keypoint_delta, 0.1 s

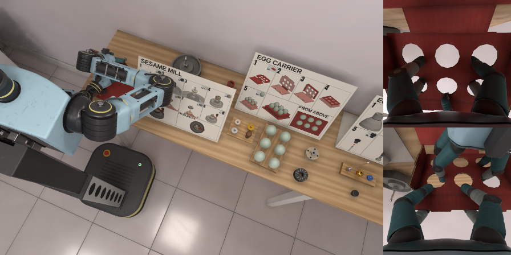R -333 1070 686, 26 80 54, -91 1 42, 50, tips 19 -33 131, 19 33 131, -19 32 131, -19 -33 131. L -360 1140 709, 49 11 86, -87 0 50, 72, tips 20 43 131, 19 -45 132, -19 -44 132, -19 42 132. Base. Camera 1235, 0 95 33, 100 0 0

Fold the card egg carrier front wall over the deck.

R500501499509491508501489514t500500500i500501500m500500500r500500500 L497505493514495493488496507t499479498i500537494m500537494r512466494 B500500500
